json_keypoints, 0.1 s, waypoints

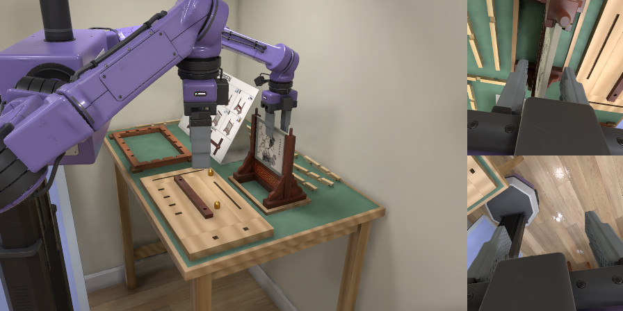R 349 -383 367, 0 0 -100, 0 -100 0, 94. L 603 105 196, 0 0 -100, -94 -35 0, 42. Base. Camera 318 -1022 653, 13 90 -43, 99 -13 3
{"right": {"points": [349.0, -382.8, 486.8, 348.9, -325.7, 366.8, 349.1, -439.7, 366.8]}, "left": {"points": [603.3, 104.2, 315.8, 574.4, 93.6, 195.8, 632.4, 115.6, 195.9]}, "base": [0.0, 0.0, 0.000]}

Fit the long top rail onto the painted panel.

{"right": {"points": [348.9, -382.5, 487.6, 348.9, -325.5, 367.7, 349.1, -439.5, 367.6]}, "left": {"points": [603.5, 104.4, 321.5, 574.5, 93.9, 201.5, 632.5, 115.9, 201.6]}}
